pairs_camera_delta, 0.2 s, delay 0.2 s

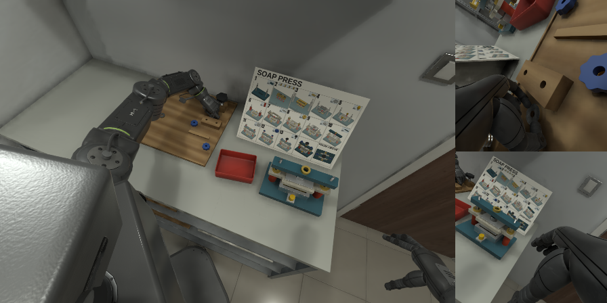R 355 241 460, -25 37 90, 32 -84 43, 81, tips 13 -10 103, 18 89 104, 3 90 105, -11 90 102, -24 88 86. L -71 -167 1001, 9 40 91, -80 -52 31, 13, tips 14 -21 90, 15 -57 91, 5 -38 54, -8 -35 49, -18 -35 44. Base. Camera 753, 4 -55 -83

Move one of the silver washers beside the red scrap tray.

R: position x=+0 y=-1 z=+1 thumb thumb_x=+0 thumb_y=+0 thumb_z=+0 | L: position x=+1 y=-10 z=-16 rotation rx=+0.0 ry=-0.2 rz=-0.2 grip=-13 thumb thumb_x=+1 thumb_y=-3 thumb_z=-1 index index_x=+1 index_y=+5 index_z=-1 middle middle_x=+0 middle_y=+1 middle_z=+1 ring ring_x=-1 ring_y=+0 ring_z=+0 little little_x=+0 little_y=+0 little_z=+0 | base forward=+0 left=+0 turn_left=+0.0
